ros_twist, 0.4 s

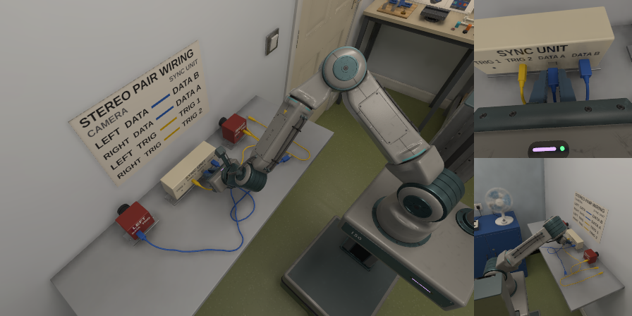R 362 -533 60, 11 -78 -61, -99 -14 -1, 15. Base. Camera 630 -76 821, -40 -46 -80, -72 70 -4

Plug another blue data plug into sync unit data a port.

twist: {linear: {x: 0.005, y: -0.037, z: 0.001}, angular: {x: 0.00, y: 0.00, z: 0.00}}
gripper: {position: 0.000}
cmd_vel: {linear: {x: 0.000, y: 0.000}, angular: {z: 0.000}}
